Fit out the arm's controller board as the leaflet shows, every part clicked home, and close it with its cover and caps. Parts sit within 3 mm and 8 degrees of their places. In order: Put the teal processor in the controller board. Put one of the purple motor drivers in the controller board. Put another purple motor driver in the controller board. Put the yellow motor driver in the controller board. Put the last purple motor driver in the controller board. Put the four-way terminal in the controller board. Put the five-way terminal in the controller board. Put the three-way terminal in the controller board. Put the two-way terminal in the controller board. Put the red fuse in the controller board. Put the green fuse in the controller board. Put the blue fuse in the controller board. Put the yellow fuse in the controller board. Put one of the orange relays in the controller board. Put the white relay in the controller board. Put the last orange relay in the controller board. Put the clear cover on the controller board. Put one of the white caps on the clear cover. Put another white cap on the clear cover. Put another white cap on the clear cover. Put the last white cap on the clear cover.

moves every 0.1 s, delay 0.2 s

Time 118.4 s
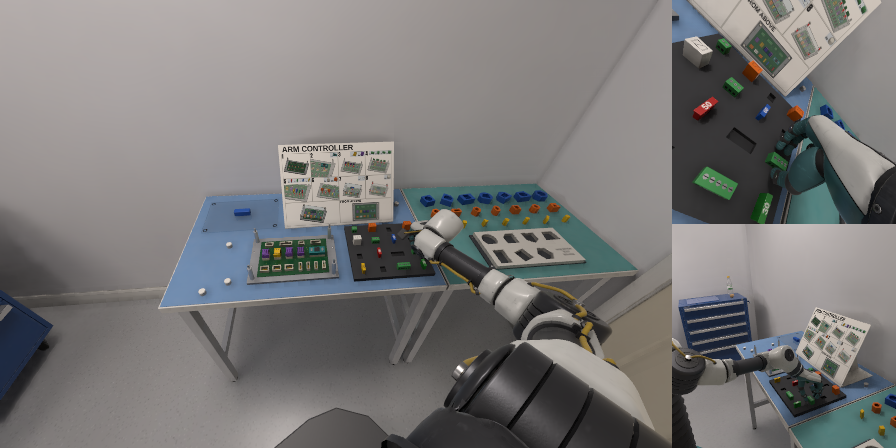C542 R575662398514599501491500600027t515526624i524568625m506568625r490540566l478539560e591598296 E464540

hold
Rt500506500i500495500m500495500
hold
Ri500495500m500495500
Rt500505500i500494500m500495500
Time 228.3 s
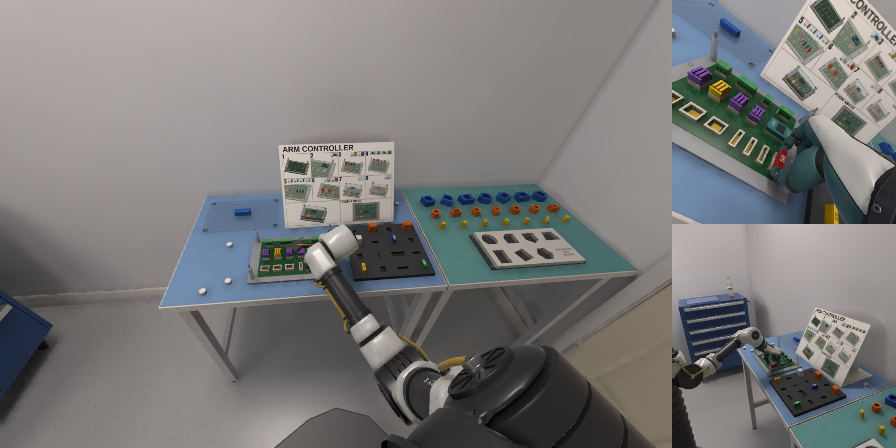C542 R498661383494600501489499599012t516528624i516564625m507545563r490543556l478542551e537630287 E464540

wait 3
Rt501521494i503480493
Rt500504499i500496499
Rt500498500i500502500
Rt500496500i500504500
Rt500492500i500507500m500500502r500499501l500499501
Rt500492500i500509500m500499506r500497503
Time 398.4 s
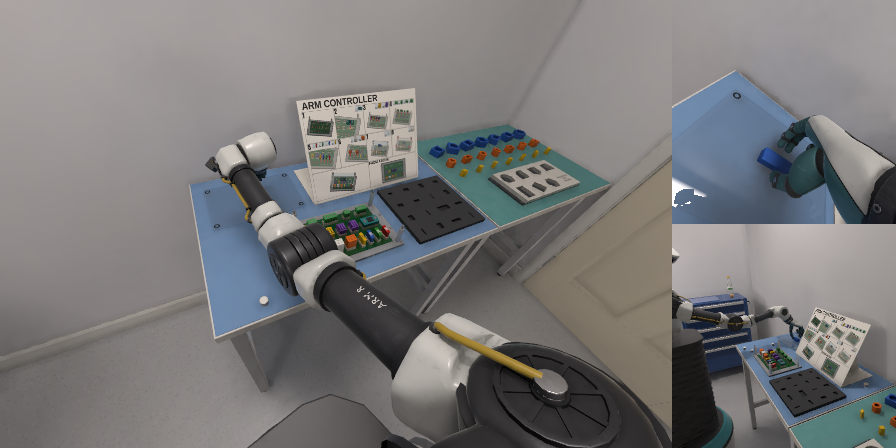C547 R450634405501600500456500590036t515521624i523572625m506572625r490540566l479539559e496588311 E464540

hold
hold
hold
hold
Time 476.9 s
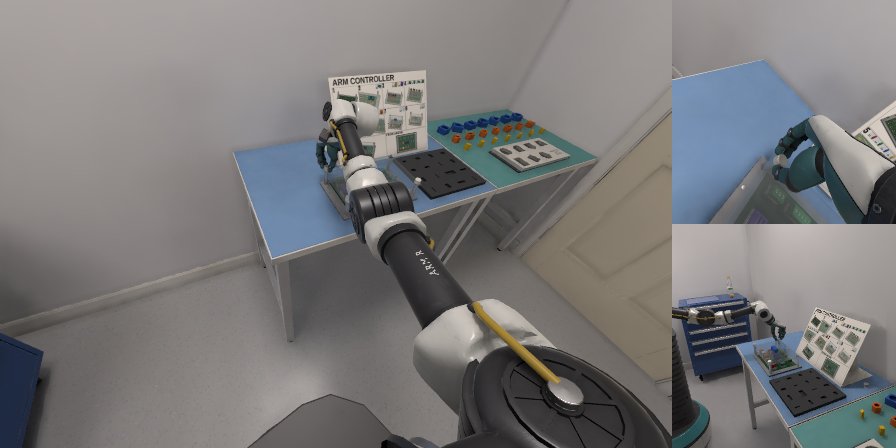C547 R506622426500600500438500579017t515530624i523560625m506562625r490543556l478542551e527576329 E464540

Ri501503500m500501500r500499503
Rr499501505l500500502
Rr500499505l500500503
Rr500499505
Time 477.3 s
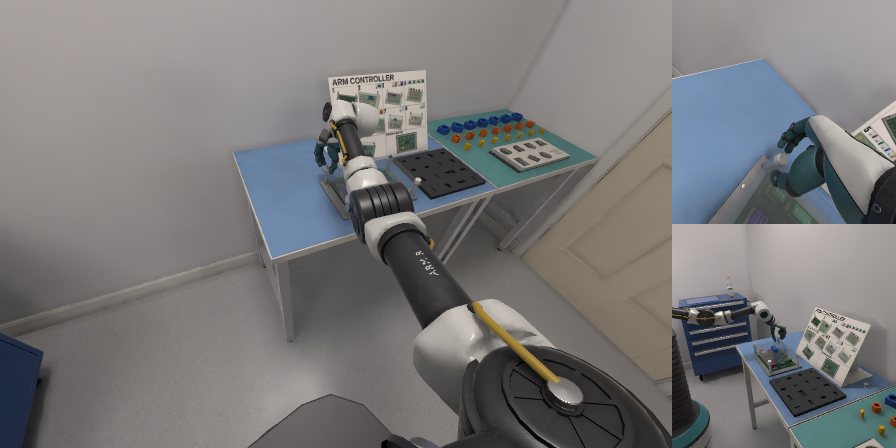C547 R506623426500600499438500579033t515523624i523571625m506571625r490541561l479539555e527576328 E464540

Rl500500503
hold
hold
R500495498
R500493498
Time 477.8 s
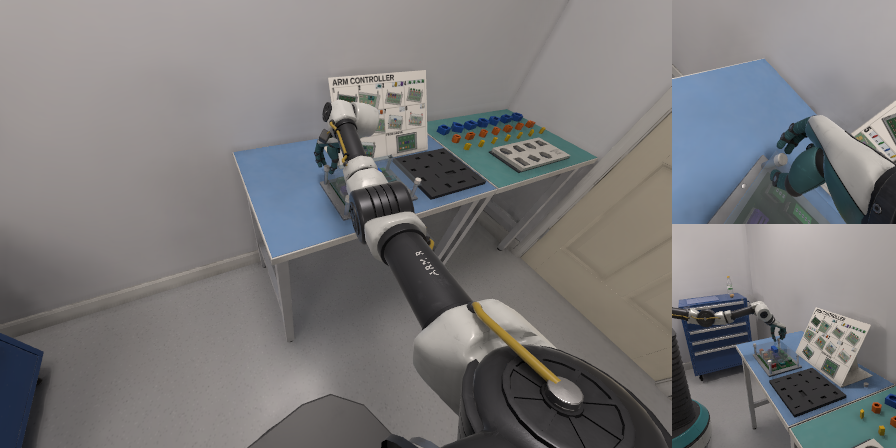C547 R506623426500600499438500579032t515523624i524570625m506570625r490540566l478539559e527576328 E464540

R500491497
R500491496
R500491497
R500491497
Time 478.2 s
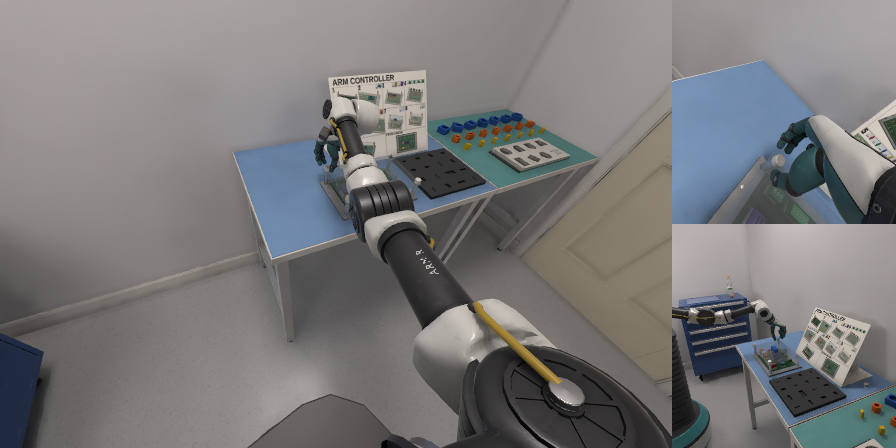C547 R506621426500600499438500579032t515523624i524570625m506570625r490540566l478539559e527576329 E464540

R500490497
R501490496
R503488494500501500500
R505487490500503500500
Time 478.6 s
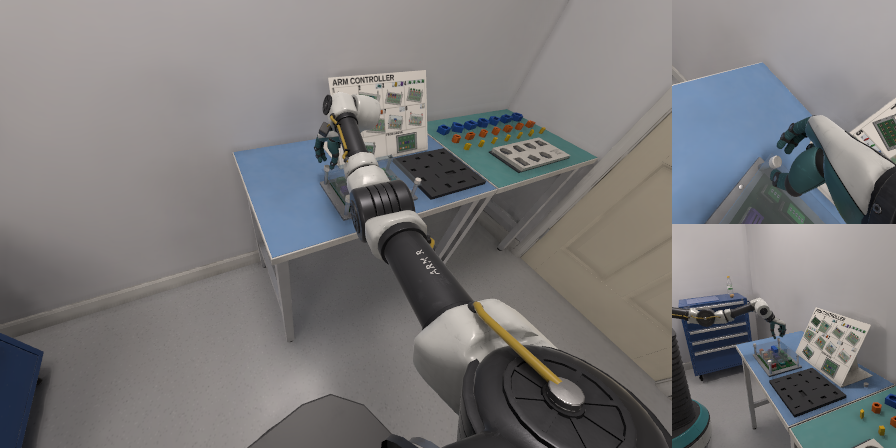C547 R506618426500600499438500579032t515523624i524570625m506570625r490540566l478539559e527576329 E464540

R510486484501508500500
R515488478501511500500
R519491474500510500500
R520494472499507500500
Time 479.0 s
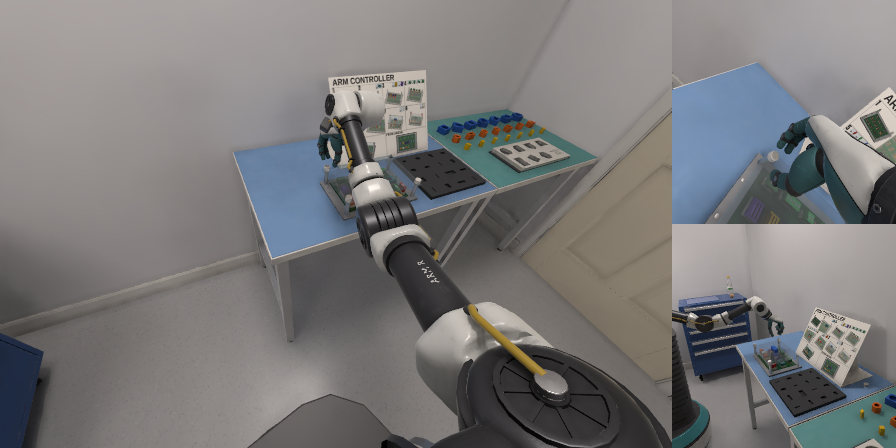C547 R509613422500600501445500583032t515523624i524570625m506570625r490540566l478539559e531583326 E464540

R521496471499504500500
R522497471
R523498471
R523498471
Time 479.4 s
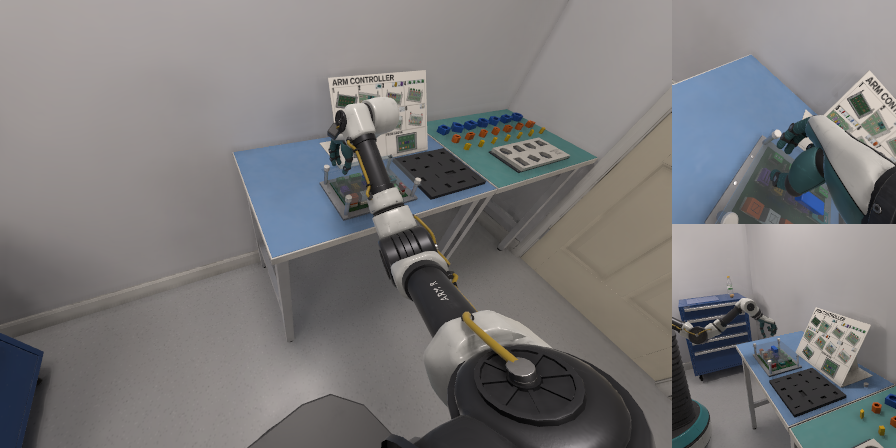C547 R517611411500600501452500588032t515523624i524570625m506570625r490540566l478539559e543596320 E464540

R523498471
R522497471
R521497471
R521497472
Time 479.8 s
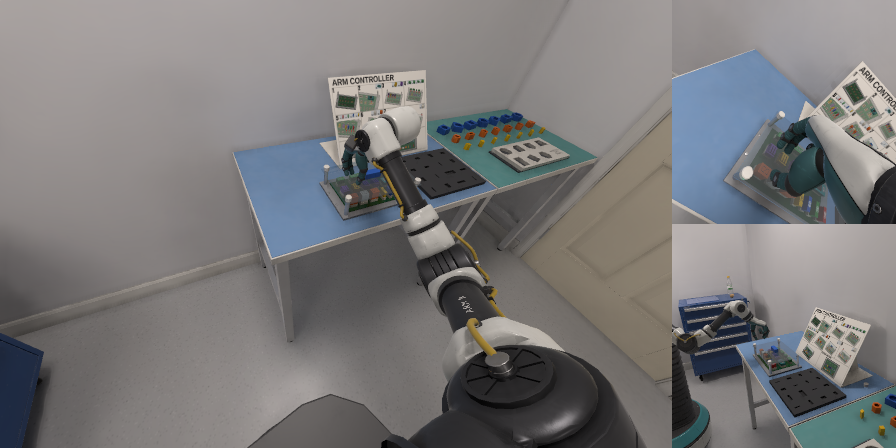C547 R526611399501600501452500588032t515523624i524570625m506570625r490540566l478539559e562600313 E464540

R518498474
R515498478500500501500
R511498484
R506498490
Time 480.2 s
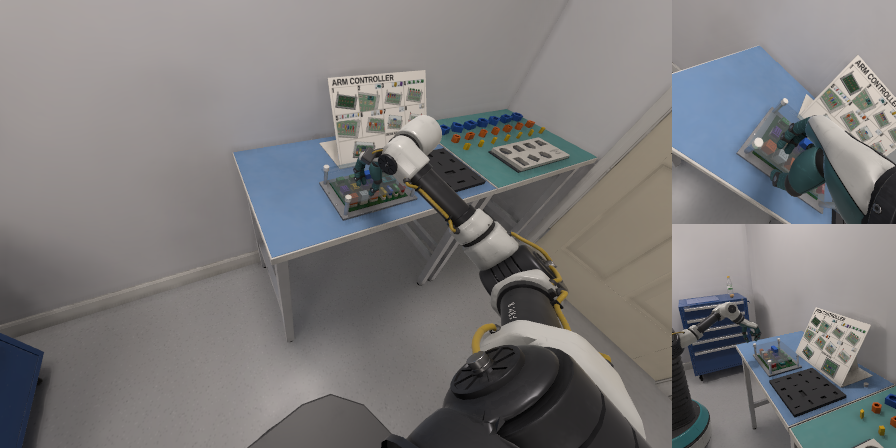C547 R533611389501600500452500588032t515523624i524570625m506570625r490540566l478539559e587590305 E464540

R501498495
hold
hold
R500498499
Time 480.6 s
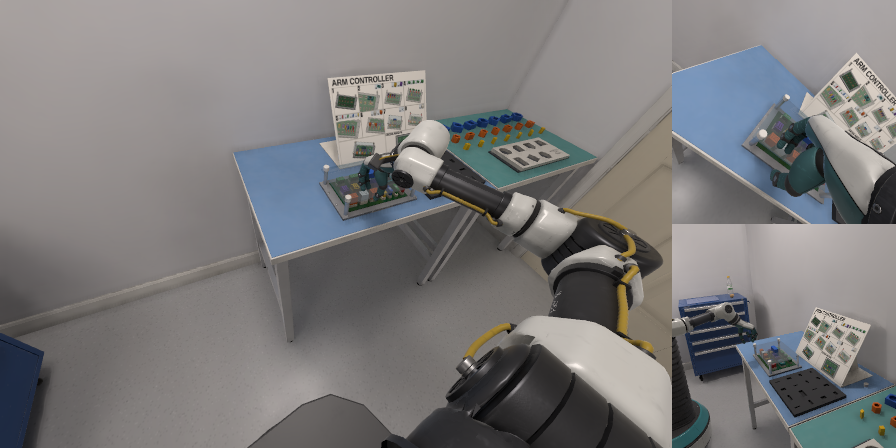C546 R535611385500600500452500588032t515523624i524570625m506570625r490540566l478539559e600569302 E464540

hold
hold
hold
hold
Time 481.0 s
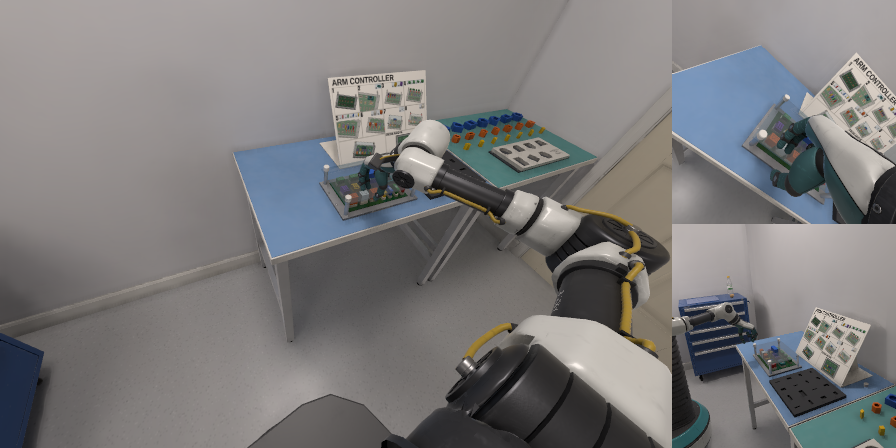C547 R535611385500600500452500588032t515523624i524570625m506570625r490540566l478539559e601567302 E464540

hold
R501499500
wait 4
R500498499 B499498501
B499495501
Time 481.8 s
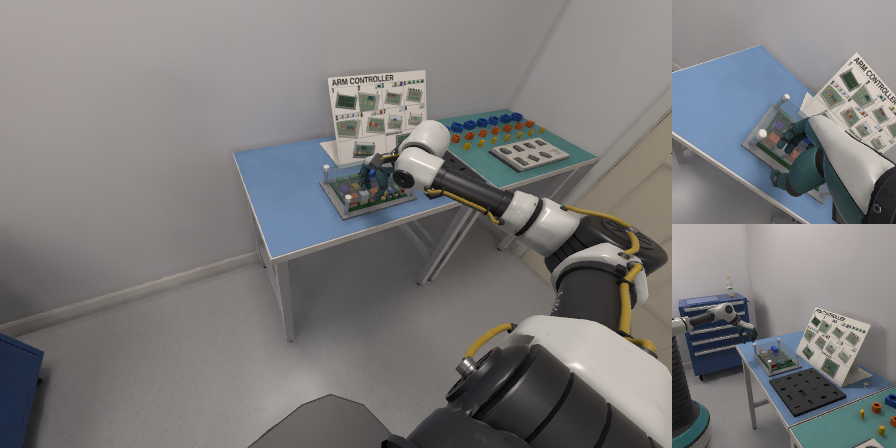C547 R535611385500600500452500588032t515523624i524570625m506570625r490540566l478539559e601567302 E464540

B498492502
B498489503
R500498499 B497486504
B496484504
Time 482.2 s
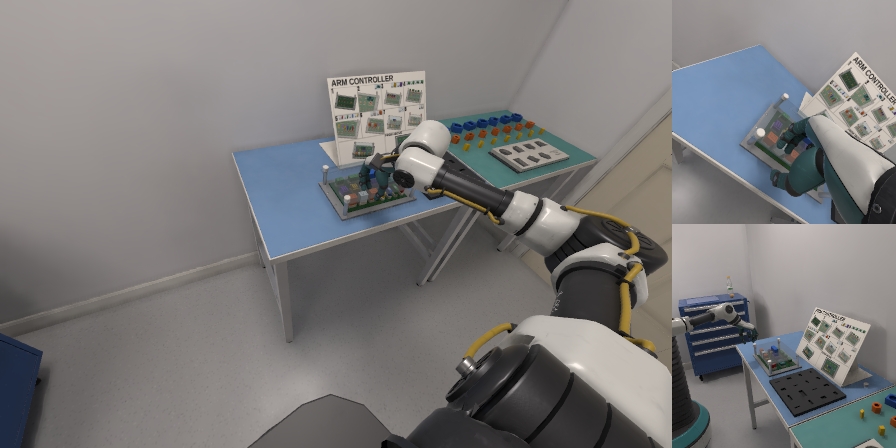C546 R536611386500600500452500588032t515523624i524570625m506570625r490540566l478539559e601567303 E464540

B496481505
B496478506
B495476507
B494474507
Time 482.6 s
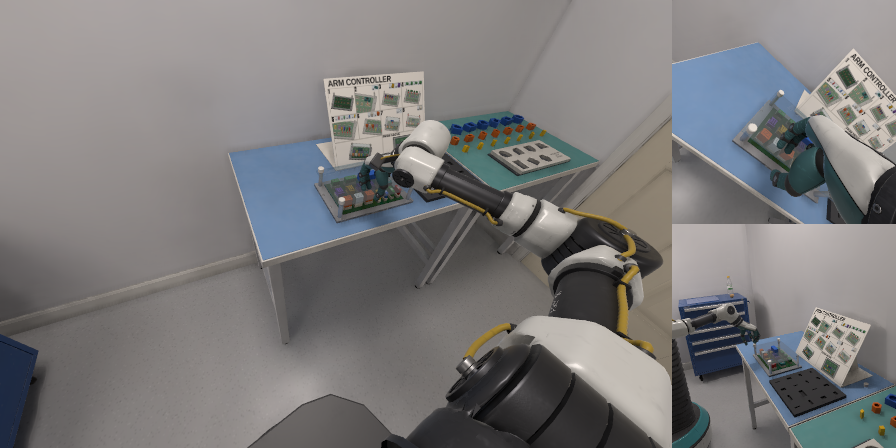C546 R536611386500600500452500588032t515523624i524570625m506570625r490540566l478539559e601568303 E464540

B494471507
B493469508
B493467509
B493465510
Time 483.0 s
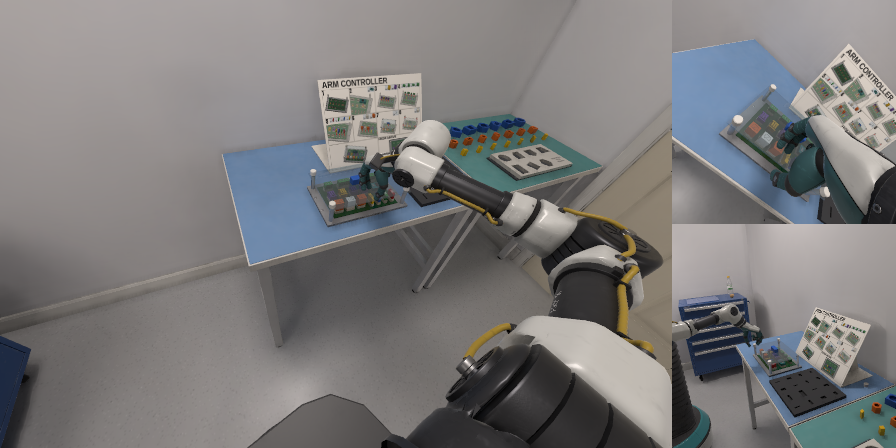C546 R536611386500600500452500588032t515523624i524570625m506570625r490540566l478539559e601568303 E464540

B492462511
B491461511
B491459511
B491458511
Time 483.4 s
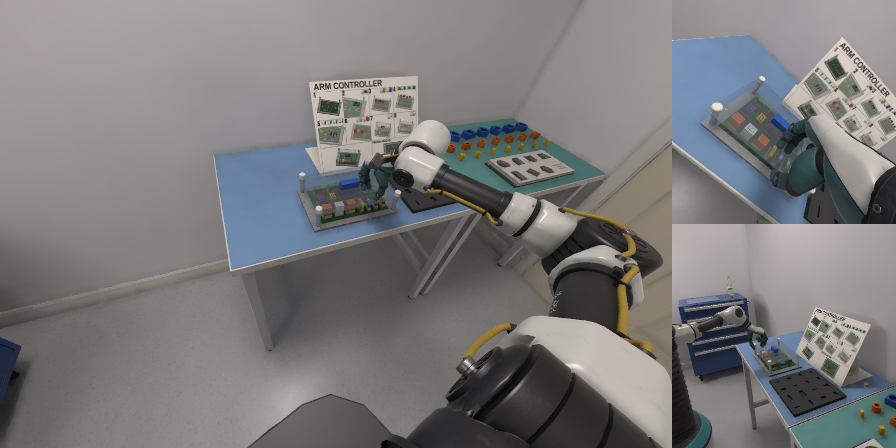C546 R536611386500600500452500588032t515523624i524570625m506570625r490540566l478539559e601568302 E464540

B491457511
B491455512
B490453513
B490452513
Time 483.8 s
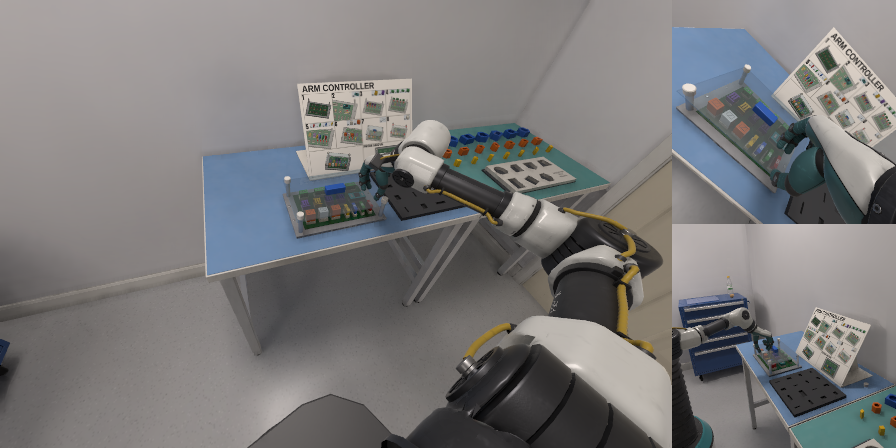C546 R536611386500600500452500588032t515523624i524570625m506570625r490540566l478539559e600569302 E464540

B490452513
B490452513
B490451513
B489450514
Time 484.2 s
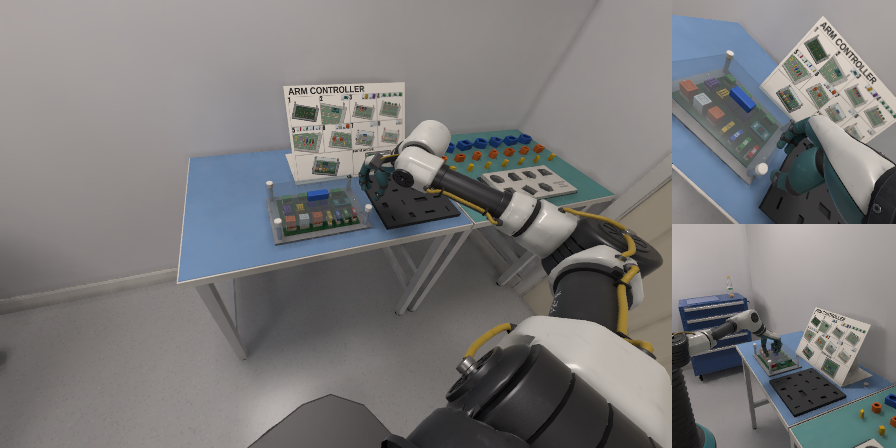C547 R536611386500600500452500588032t515523624i524570625m506570625r490540566l478539559e600568302 E464540

B489451513
B489449513
B490450513
B490451514
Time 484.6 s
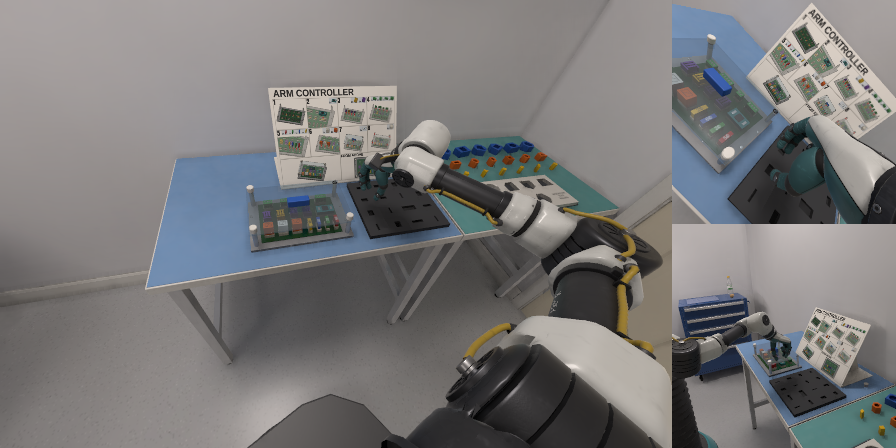C547 R536611386500600500452500588032t515523624i524570625m506570625r490540566l478539559e600568302 E464540

B490451514
B490451513
B490452513
B490453513
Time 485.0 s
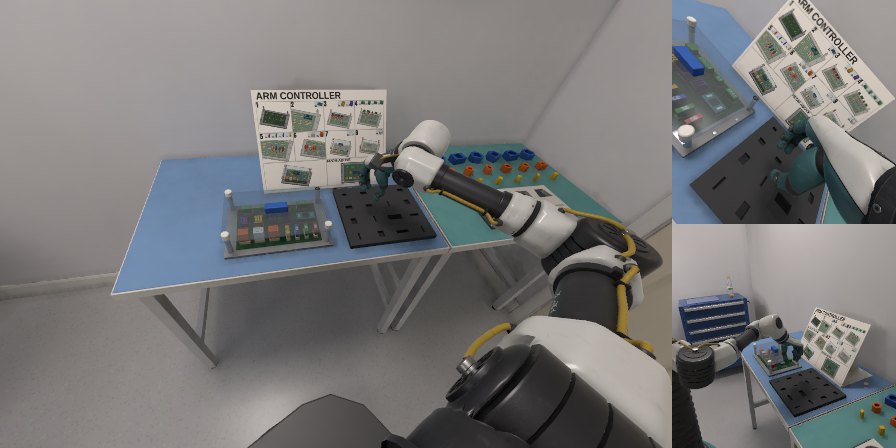C547 R535611386500600500452500588032t515523624i524570625m506570625r490540566l478539559e600569302 E464540

B490454512
B491456512
B491456512
B491458511
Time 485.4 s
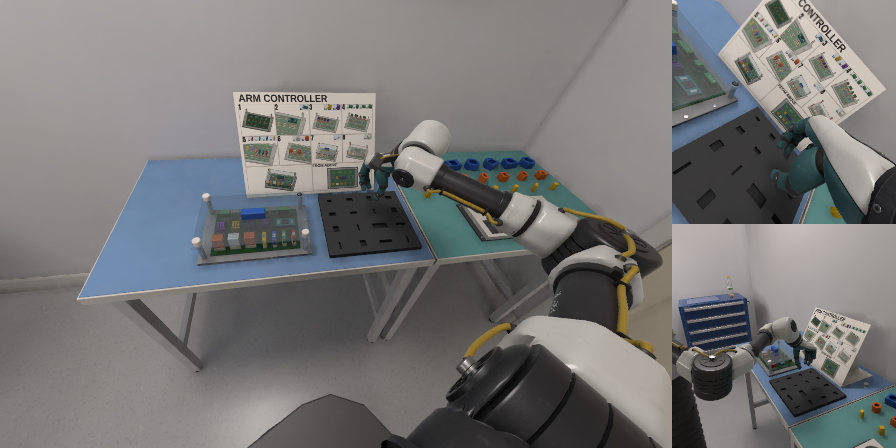C547 R535611386500600500452500588032t515523624i524570625m506570625r490540566l478539559e600569302 E464540

B491459511
B492461511
B492463510
B492465509
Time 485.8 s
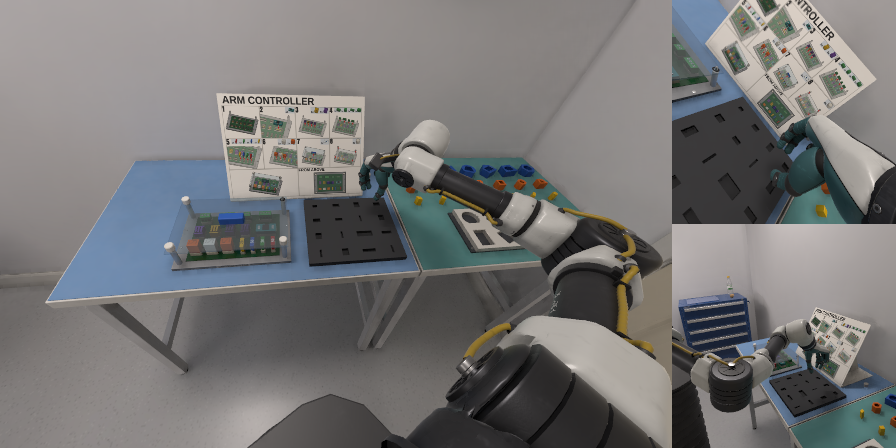C547 R535611386500600500452500588032t515523624i524570625m506570625r490540566l478539559e600569302 E464540

B493467509
B494469509
B494471508
B494474507
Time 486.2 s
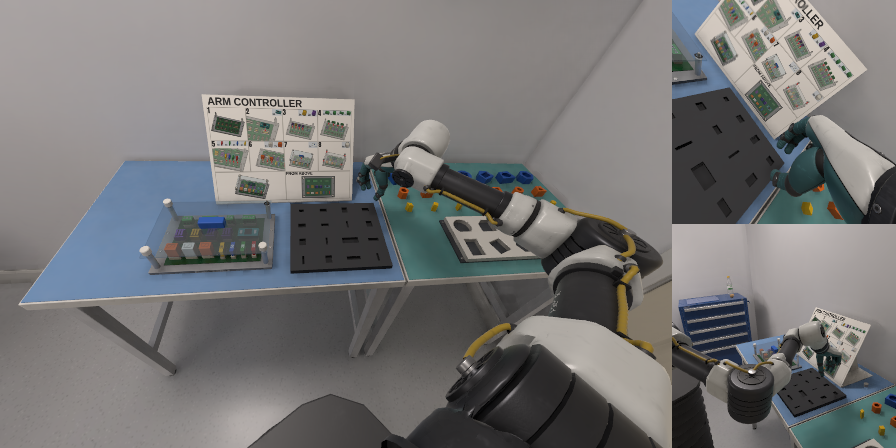C547 R535611386500600500452500588032t515523624i524570625m506570625r490540566l478539559e600569302 E464540

B495476506
B495479506
B496482505
B497484504
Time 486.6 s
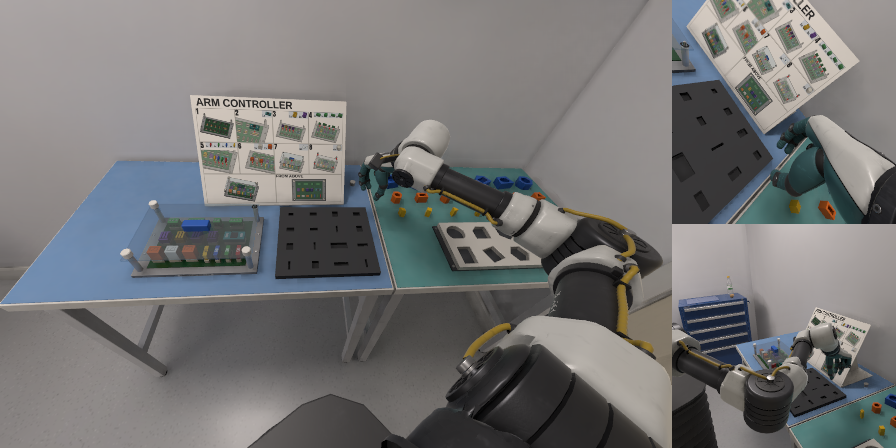C547 R535611386500600500452500588032t515523624i524570625m506570625r490540566l478539559e600569302 E464540

B497487503
B497490503
B498493502
B499495502
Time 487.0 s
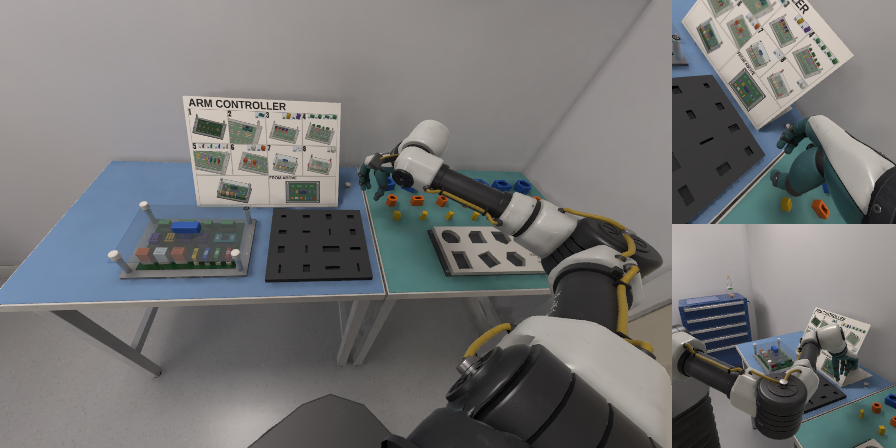C547 R535611385500600500452500588032t515523624i524570625m506570625r490540566l478539559e600569302 E464540

hold
hold
hold
hold
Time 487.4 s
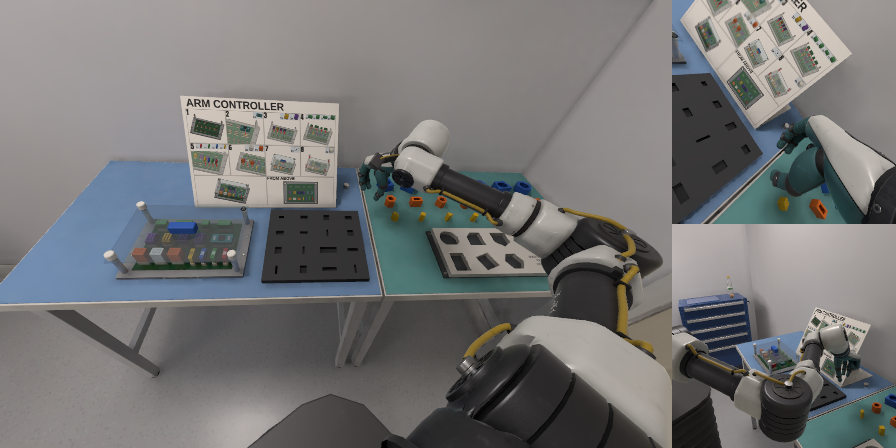C547 R535611385500600500452500588032t515523624i524570625m506570625r490540566l478539559e600569302 E464540

hold
R500499501
R499499503
R497501508
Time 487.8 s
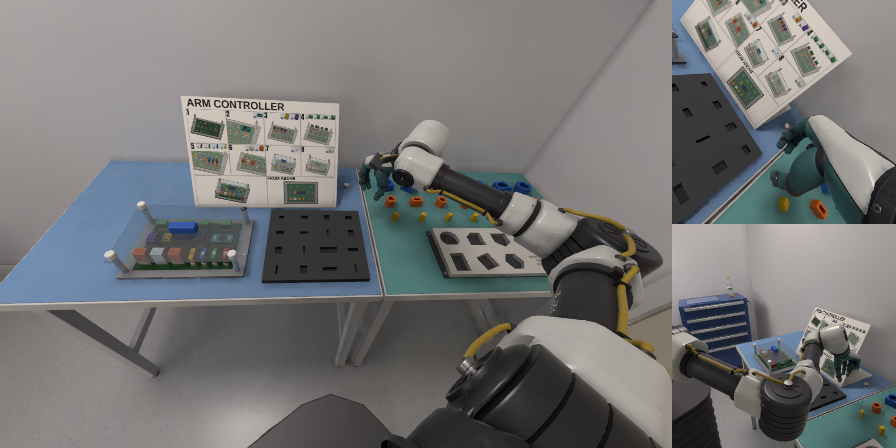C547 R535611386500600500452500588032t515523624i524570625m506570625r490540566l478539559e600568302 E464540

R496503513
R495506518
R494508521
R493509523
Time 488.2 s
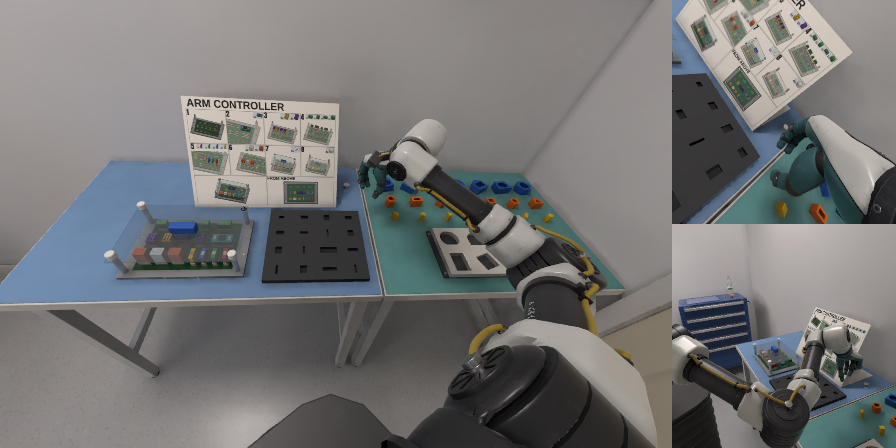C547 R535612389500600500452500588032t515523624i524570625m506570625r490540566l478539559e592584304 E464540

R492509524
R493508525
R494508524500501499500
R494508524
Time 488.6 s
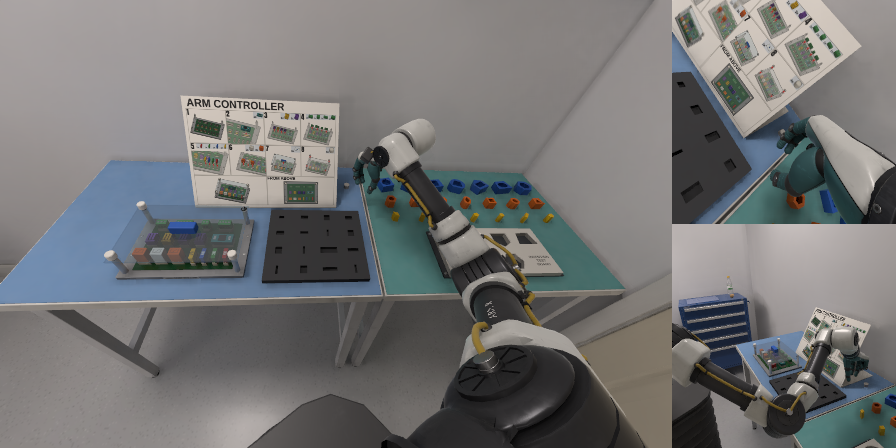C547 R532617399499600500452500588032t515523624i524570625m506570625r490540566l478539559e575597309 E464540

R493509524501501500500
R493509524
R494508524
R492509523
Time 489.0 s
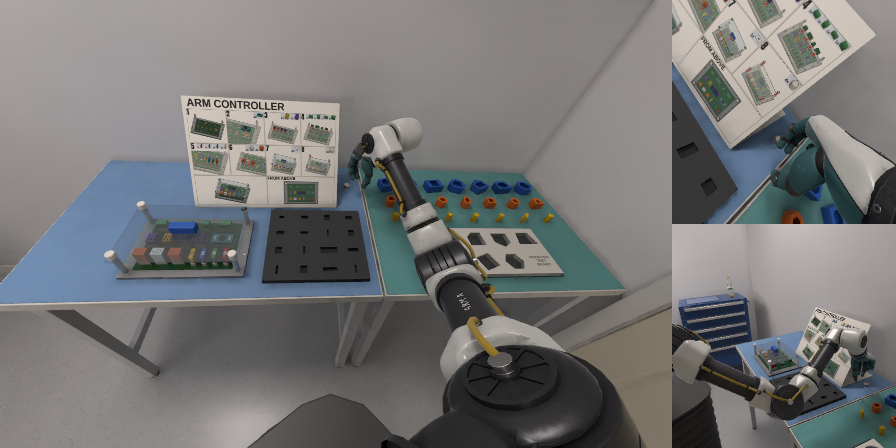C547 R530621409500600499453501588032t515523624i524570625m506570625r490540566l478539559e559599315 E464540

R490510522
R489511520
R491510518
R493511512
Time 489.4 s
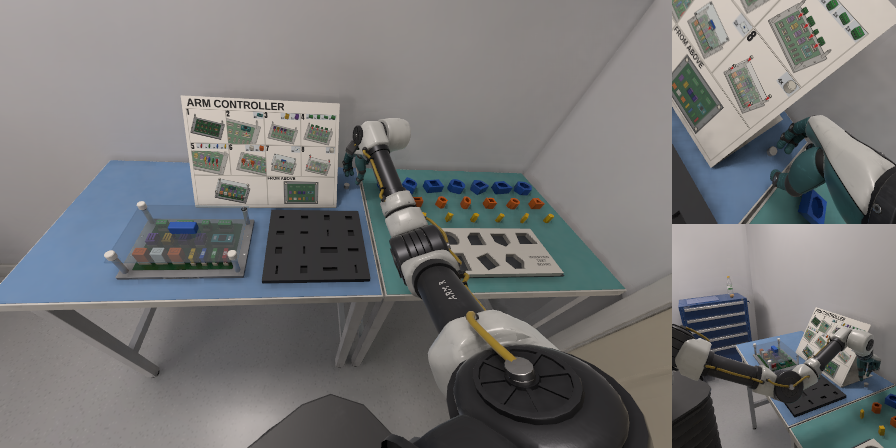C547 R527626419500600499453500588032t515523624i524570625m506570625r490540566l478539559e547594321 E464540

R496511506
R498509501
R500504500
R500501499
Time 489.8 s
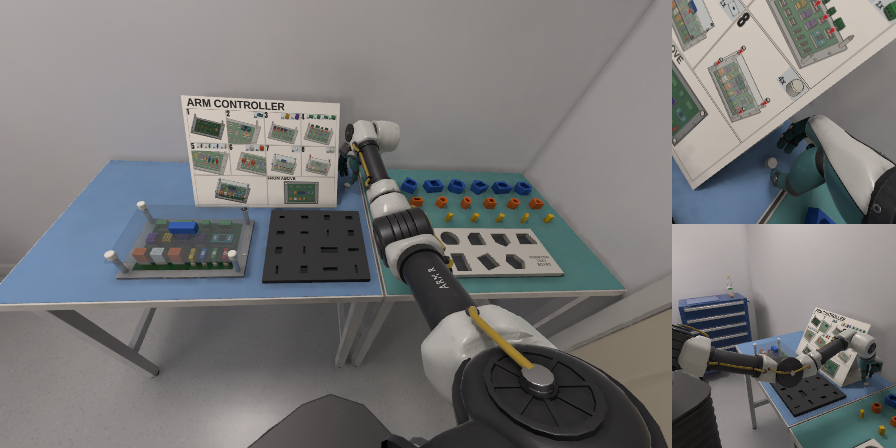C547 R524631425500600500453500588032t515523624i524570625m506570625r490540566l478539559e539588325 E464540

hold
hold
hold
hold
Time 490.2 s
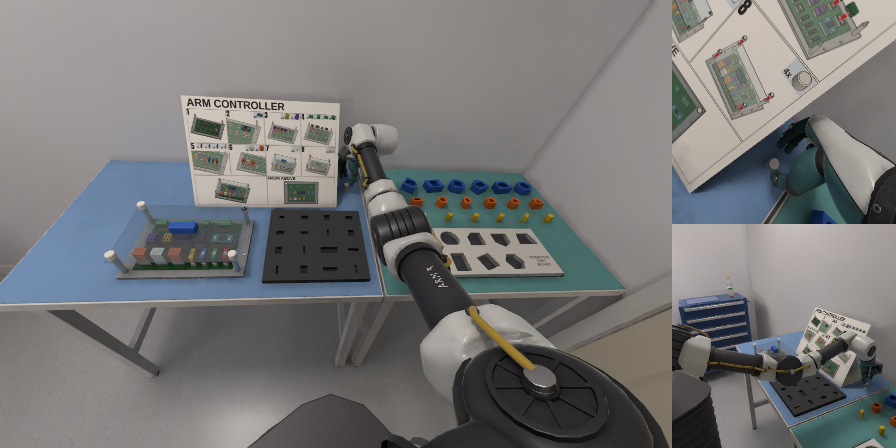C547 R524633426500600500453500588032t515523624i524570625m506570625r490540566l478539559e538587325 E464540

hold
R500497496
hold
hold
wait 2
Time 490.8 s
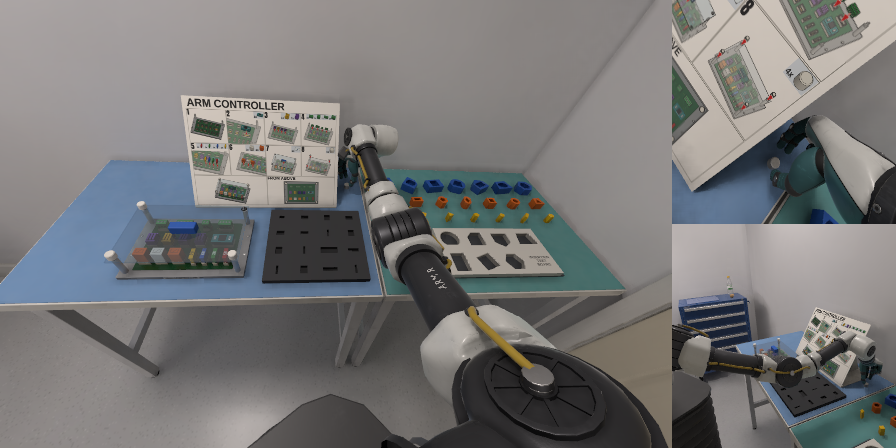C547 R524633425500600500453500588032t515523624i524570625m506570625r490540566l478539559e538588325 E464540

R500499498
R500500498
R500503498
R500504499
R500505499
R500505498500500499500
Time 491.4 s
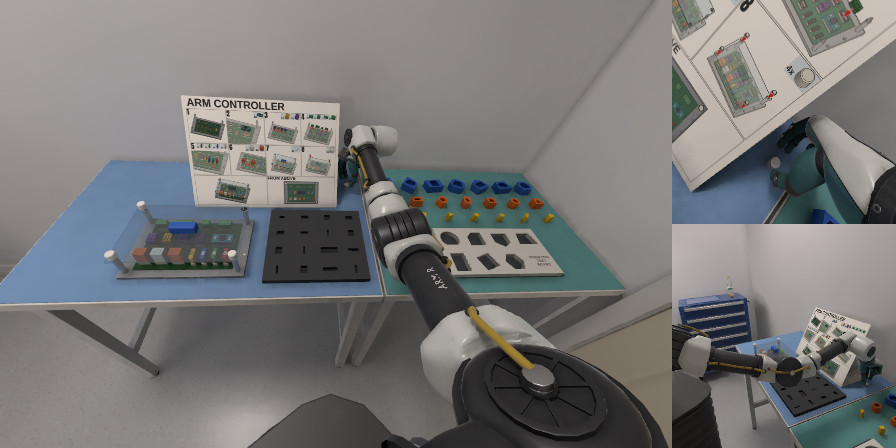C547 R524634426500600500453500588032t515523624i524570625m506570625r490540566l478539559e538588325 E464540

R500505497
R499503497500500500500
hold
hold
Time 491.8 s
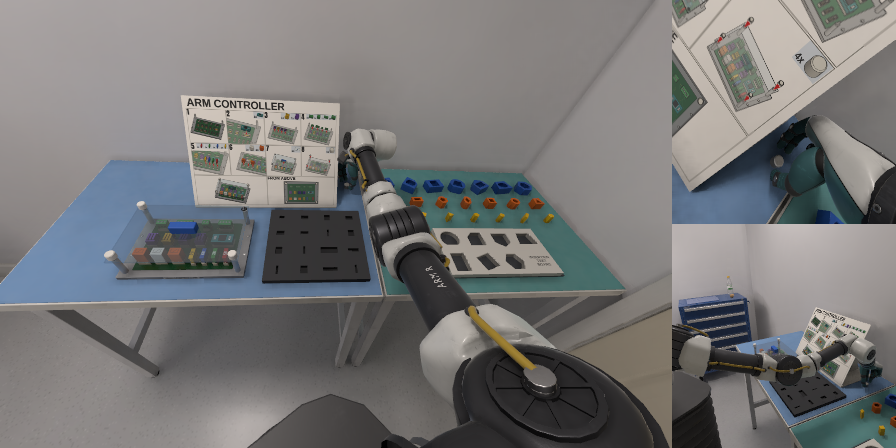C547 R524637426500600500453500588032t515523624i524570625m506570625r490540566l478539559e537587325 E464540

R500498497
hold
hold
R501498498
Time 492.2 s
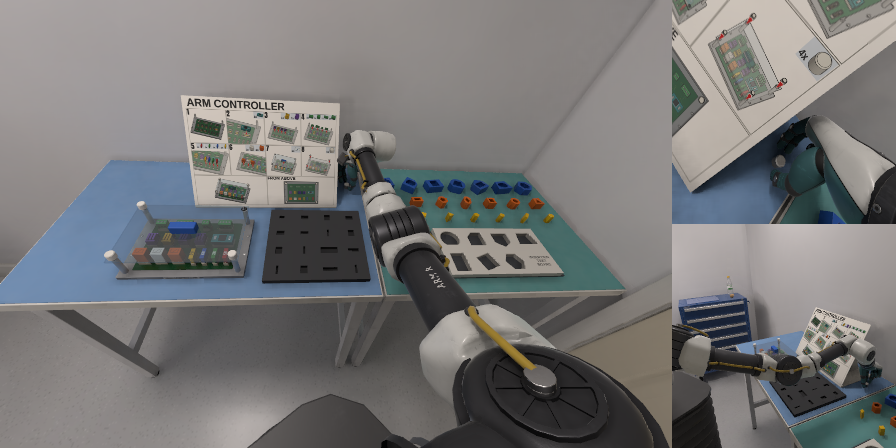C547 R524638426500600500453500588032t515523624i524570625m506570625r490540566l478539559e537587325 E464540

hold
R500498497
hold
R500498497
hold
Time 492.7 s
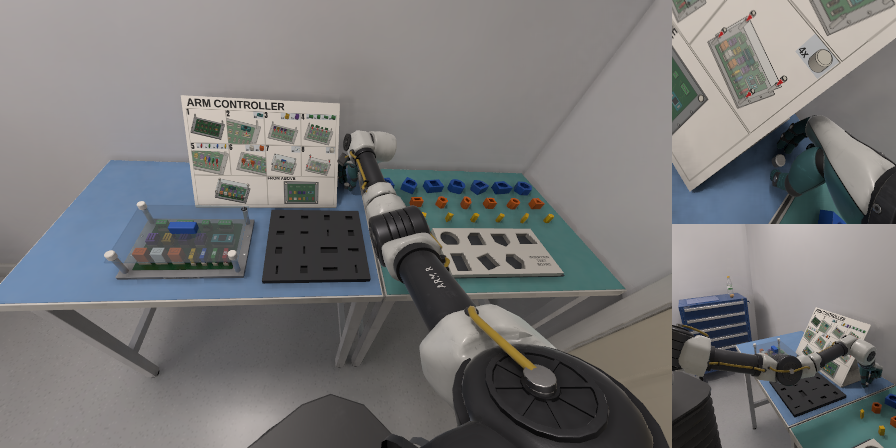C547 R524638426500600500453500588032t515523624i524570625m506570625r490540566l478539559e537587325 E464540

hold
Rt500505500i500496500m500496500
hold
Ri500495500m500496500
Rt500504500i500495500m500496500
Rt500504500i500495500m500496500
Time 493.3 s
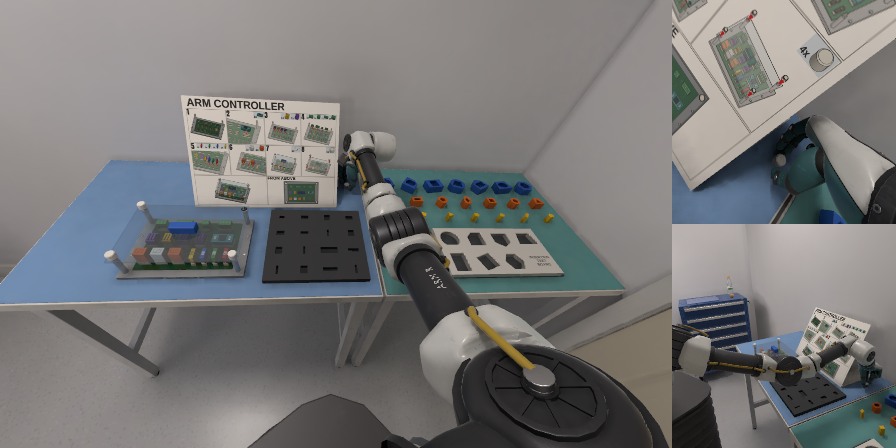C547 R524638426500600500453500588026t515526624i524567625m506567625r490540566l478539559e537588325 E464540

Rt500504500i500495500m500496500
Rt500504500i500495500m500496500
Rt500504500i500495500m500496500
Rt500499500i500497500m500496500
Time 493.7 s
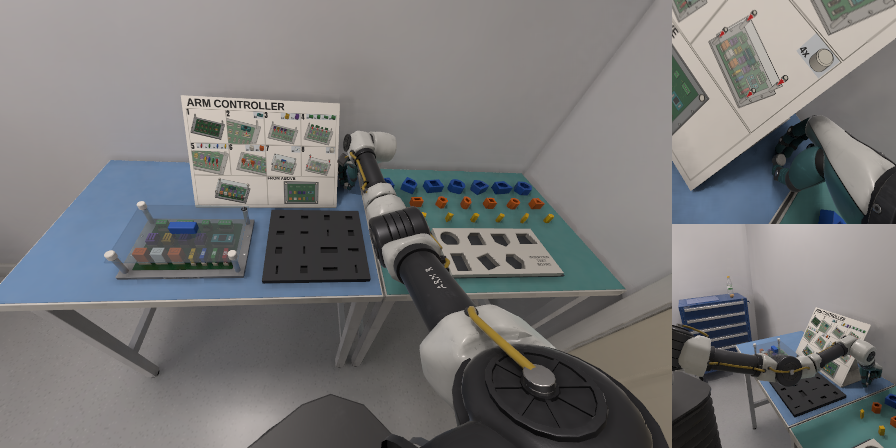C547 R524638426500600500453500588016t515531624i524561625m506562625r490540566l478539559e537588325 E464540

Rt501509497i499496498m500497498r500500499
Rt502519494i498493497m500494497r500500497l501500498
Rt503527489i498490495m500491495
Rt503524490r500500497l501501497
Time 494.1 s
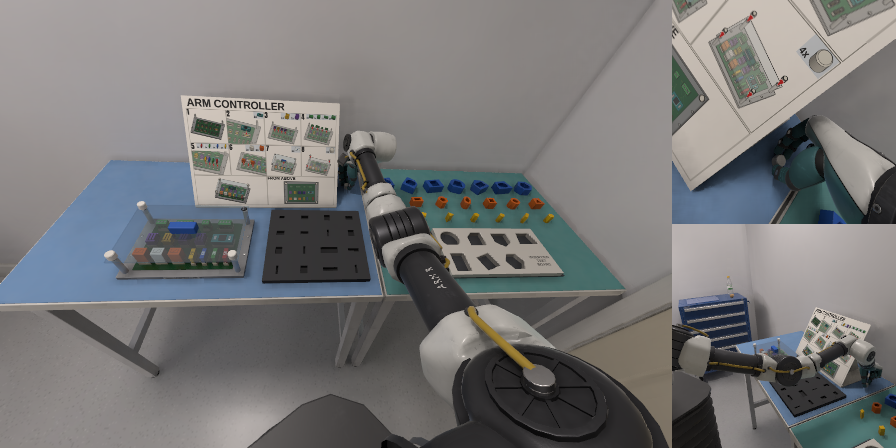C547 R524638426500600500453500588013t515531624i524558625m506559625r490540566l478539559e537588325 E464540

Rt502524491i498488496m499488495r500500497
Rt502522492i497487496r500500497l500500498
Rr500500497l500500498
hold
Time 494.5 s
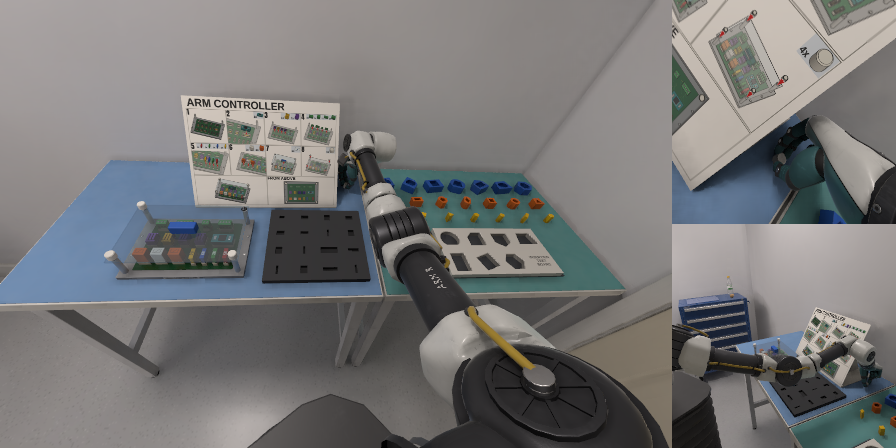C547 R524638426500600500453500588010t515535623i524559625m506561625r490540562l479540556e537588325 E464540

Rt502523491r500501497l500501498
R500496497
R500494497
R500493498r500501498l500501498
